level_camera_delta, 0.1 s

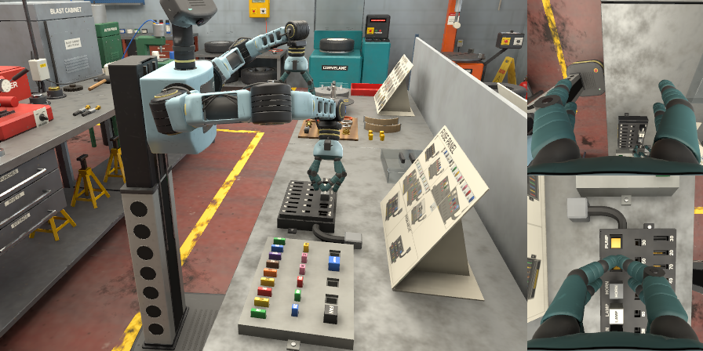R 173 513 1081, -8 91 -42, -98 0 19, 0, tips 19 -3 130, 19 6 132, -19 27 131, -19 -27 131. L 116 346 1554, 0 100 0, 98 0 -19, 112, tips 19 66 131, 19 -66 131, -19 -66 131, -19 66 131. Base. Camera 1473, 0 40 92, 100 1 0

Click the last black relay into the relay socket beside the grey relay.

R493495438500500500500t500525484i500460465m500500500r500500500 L500500499500500500500 B500500500
